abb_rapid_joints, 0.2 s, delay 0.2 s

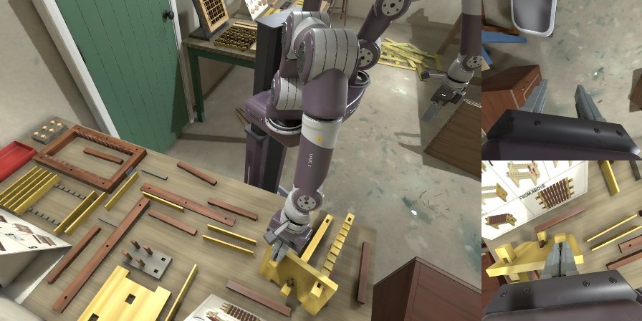R joints 40 9 59 95 -73 12 -70, 301 -450 180, 6 -30 -95, -98 -19 0, 7. L joints 27 8 29 114 0 28 -27, 335 330 272, 0 0 -100, 1 100 0, 54. Torso joints 833. Base. Camera 418 -701 845, -49 45 -75, 66 75 2
T_ROB_R: MoveAbsJ [40.5,9.3,58.6,94.7,-72.8,11.5,-70.3], vmax, fine, tool0;
T_ROB_R: g_MoveTo 6.8;
T_ROB_L: MoveAbsJ [27.2,8.5,29.3,113.9,-0.1,28.0,-27.4], vmax, fine, tool0;
T_ROB_L: g_MoveTo 54.1;
Set_torso [833.1];
Set_base [0.0,0.0,0.0];

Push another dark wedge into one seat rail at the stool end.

T_ROB_R: MoveAbsJ [40.4,9.2,58.9,94.6,-72.9,11.5,-70.2], vmax, fine, tool0;
T_ROB_R: g_MoveTo 21.8;
Set_base [0.1,-0.1,0.0];
